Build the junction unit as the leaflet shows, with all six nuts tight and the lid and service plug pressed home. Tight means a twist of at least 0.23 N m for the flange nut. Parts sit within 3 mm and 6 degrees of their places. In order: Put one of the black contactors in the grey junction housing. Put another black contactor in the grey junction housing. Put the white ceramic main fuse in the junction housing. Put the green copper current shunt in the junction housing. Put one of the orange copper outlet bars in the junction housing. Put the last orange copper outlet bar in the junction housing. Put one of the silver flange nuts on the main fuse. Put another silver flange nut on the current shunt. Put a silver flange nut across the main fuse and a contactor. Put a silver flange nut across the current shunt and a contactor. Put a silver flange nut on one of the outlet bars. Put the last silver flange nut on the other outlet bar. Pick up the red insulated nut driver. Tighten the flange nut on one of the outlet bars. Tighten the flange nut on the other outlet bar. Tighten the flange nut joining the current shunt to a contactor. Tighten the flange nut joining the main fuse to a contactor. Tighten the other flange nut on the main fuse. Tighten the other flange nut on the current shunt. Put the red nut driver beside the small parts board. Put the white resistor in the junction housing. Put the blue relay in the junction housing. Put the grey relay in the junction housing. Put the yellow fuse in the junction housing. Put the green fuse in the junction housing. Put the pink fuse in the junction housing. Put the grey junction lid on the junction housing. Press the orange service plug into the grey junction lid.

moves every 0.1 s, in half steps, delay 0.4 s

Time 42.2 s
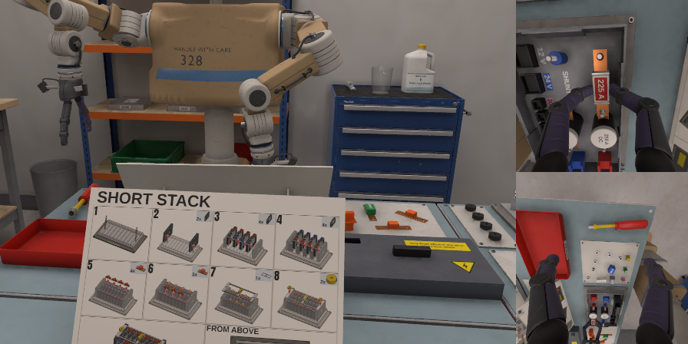C519 R377576562500600500509500600126t500426646i500574647e344484598 L508621541515599500490502401018t500517645i500482646e538521555

hold
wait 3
L503476503t500504500i500497500
L507452504500496500500t500505501
L528440507499484502500e531454497
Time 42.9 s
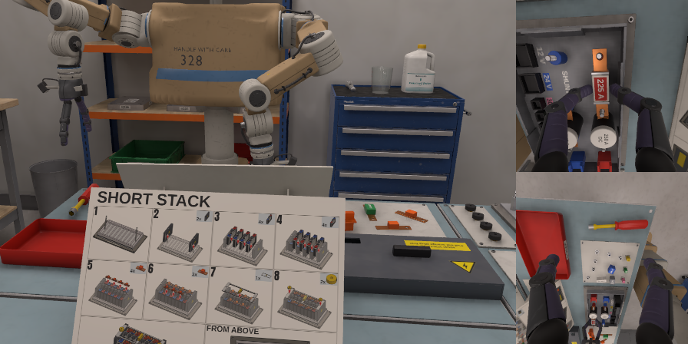C519 R377576562500600500509500600126t500426646i500574647e344484599 L508621541515599500490502401024t500519645i500479646e538521555

L552442515499468502500t500503501e556452502
L577462523497452503500i500499500e580470510
L593484526496440505500
L599496525496438505500
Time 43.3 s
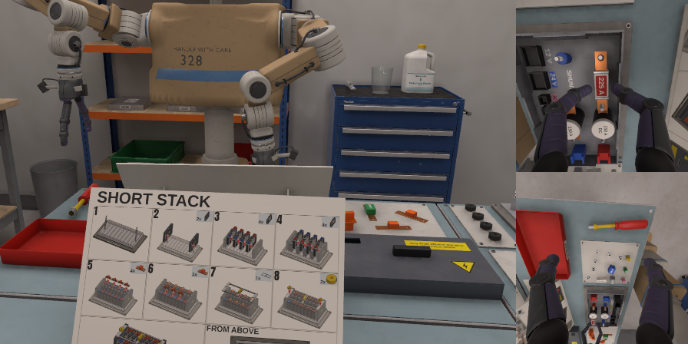C519 R376576562500600500509500600126t500426646i500574647e344484598 L510613542514599500495501400031t500524646i500477646e543515555

L599500525497438503500
L598498527497436503500
L599498528496436505500
L598498527496438505500
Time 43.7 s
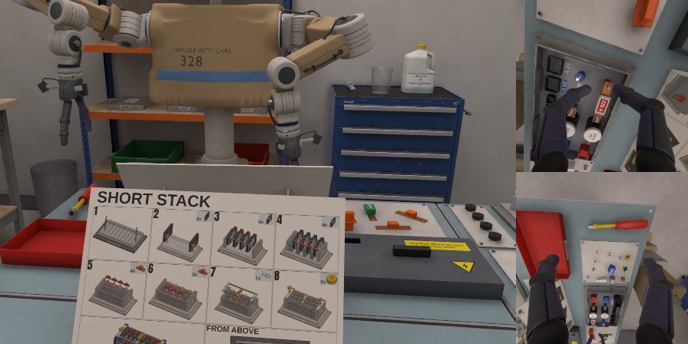C519 R377576562500600500509500600126t500426646i500574647e344484599 L528608546511599502536498407033t500525646i500476646e564511560

L596498525495438503500
L598498527495436503500e571496575
L596498528496436505500e562498578
L592504524496440505500e551510576
